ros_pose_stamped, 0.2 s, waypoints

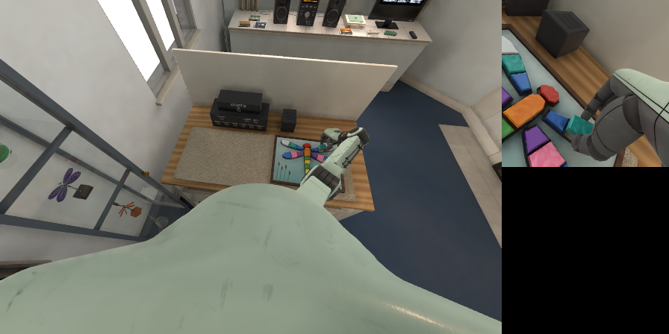R 705 -348 62, -1 1 -100, 97 23 0, 15, tips 19 33 148, 20 78 150, 8 54 76, -13 51 67. Camera 94 7 867, 47 5 -88, 12 -99 0
pose: {position: {x: 0.7052, y: -0.3485, z: 0.0615}, orientation: {x: -0.621, y: -0.784, z: -0.003, w: 0.006}}
gripper: {position: 0.0145}
thumb: {thumb_x: 0.0193, thumb_y: 0.0325, thumb_z: 0.1485}
index: {index_x: 0.0204, index_y: 0.0782, index_z: 0.1498}
middle: {middle_x: 0.0084, middle_y: 0.0541, middle_z: 0.0757}
ring: {ring_x: -0.0134, ring_y: 0.0513, ring_z: 0.0674}

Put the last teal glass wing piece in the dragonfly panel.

pose: {position: {x: 0.7072, y: -0.3519, z: 0.0586}, orientation: {x: -0.624, y: -0.781, z: -0.001, w: -0.001}}
gripper: {position: 0.0003}
thumb: {thumb_x: 0.0202, thumb_y: 0.0417, thumb_z: 0.1465}
index: {index_x: 0.0213, index_y: 0.0696, index_z: 0.1478}
middle: {middle_x: 0.0083, middle_y: 0.0533, middle_z: 0.0764}
ring: {ring_x: -0.0133, ring_y: 0.0504, ring_z: 0.0680}
